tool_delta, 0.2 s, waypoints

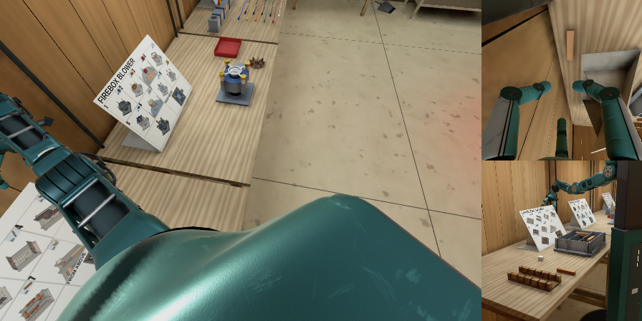R -615 530 291, -24 92 -32, 66 -9 -74, 68, tips 0 -29 152, 25 15 153, -60 35 153. Base. Camera 747, 0 86 52, 100 0 0

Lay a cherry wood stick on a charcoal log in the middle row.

R508498518501500501500t500501500i500500500m499500500 B500500500
